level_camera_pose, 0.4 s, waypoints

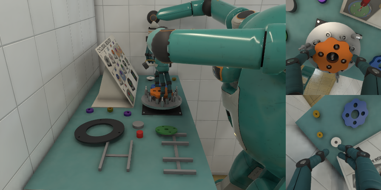R 57 329 1284, 0 100 0, -56 0 -83, 21, tips 0 -20 146, 12 19 147, -12 19 146. L 77 371 923, 0 100 -1, -24 1 97, 105, tips 0 56 146, 12 -52 147, -12 -81 139. Base. Camera 452, 0 39 92, 100 0 0
R514582571500600500444500417021t500500500i500500500m500500500 L519593481500600499476501597105t500500500i500500500m500500500 B500500500

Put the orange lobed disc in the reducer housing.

Ri500501500 L519593481502600498477502597089t500486501i500521499
